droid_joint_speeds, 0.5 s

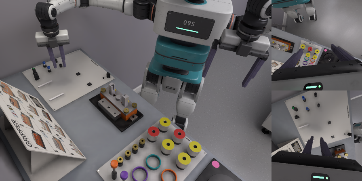R joints 81 88 -72 93 91 -99 -28, 377 -540 1001, 0 1 -100, -56 83 1, 31. L joints 135 37 -107 99 -54 96 -121, 407 167 1174, 0 0 -100, 0 100 0, 128. Torso joints 385. Base. Camera 1012 -13 1613, -69 -15 -71, -29 95 8

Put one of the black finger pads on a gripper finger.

[0.05, -0.20, -0.06, -1.01, -0.17, 0.06, -1.77, 0.76, 0.00, 0.00, 0.00, 0.00, 0.00, 0.00, 0.00, 0.00, 0.000, 0.000, 0.000, 0.000]
